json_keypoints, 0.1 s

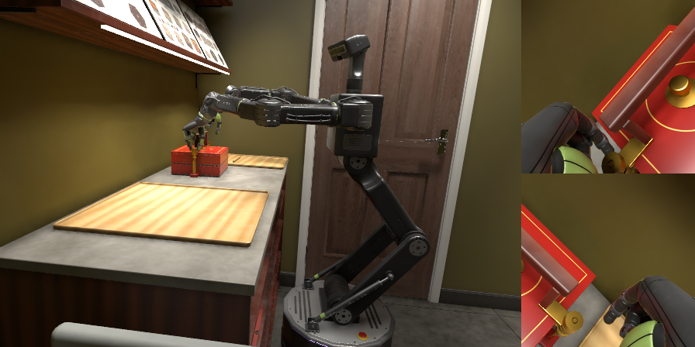R 667 -216 1032, 0 0 -100, 98 19 0, 22, tips 15 21 124, 16 73 125, 6 43 74, -10 40 66, -21 39 59. L 675 61 989, 0 0 -100, -96 27 0, 10, tips 17 -30 124, 15 -65 125, 7 -45 62, -10 -43 56, -22 -42 51. Base. Camera 289 1425 1196, 7 -97 -22, -100 -8 4
{"right": {"points": [667.2, -216.1, 1152.0, 646.1, -220.0, 1032.0, 687.8, -212.1, 1031.9], "thumb": [15.3, 20.9, 124.1], "index": [15.6, 73.2, 125.2], "middle": [6.4, 43.4, 74.4], "ring": [-10.3, 40.2, 65.8], "little": [-21.5, 39.3, 59.3]}, "left": {"points": [674.9, 60.3, 1109.3, 660.2, 64.6, 989.4, 689.0, 56.5, 989.3], "thumb": [16.6, -29.9, 124.0], "index": [15.4, -64.9, 124.8], "middle": [6.6, -44.7, 62.5], "ring": [-10.0, -43.2, 55.7], "little": [-21.9, -41.8, 51.0]}, "base": [0.0, 0.0, 0.000]}

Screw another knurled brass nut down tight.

{"right": {"points": [666.9, -216.2, 1152.1, 645.8, -220.1, 1032.2, 687.6, -212.2, 1032.1], "thumb": [15.4, 20.7, 124.2], "index": [15.5, 73.2, 125.1], "middle": [6.3, 43.5, 74.6], "ring": [-10.4, 40.5, 65.0], "little": [-21.1, 39.1, 59.3]}, "left": {"points": [674.4, 59.9, 1110.1, 664.7, 63.9, 990.2, 683.3, 56.6, 990.1], "thumb": [17.1, -45.8, 118.9], "index": [18.2, -48.8, 119.6], "middle": [6.6, -44.8, 62.4], "ring": [-10.1, -43.4, 55.6], "little": [-21.5, -41.9, 50.9]}, "base": [-0.1, 0.0, 0.000]}
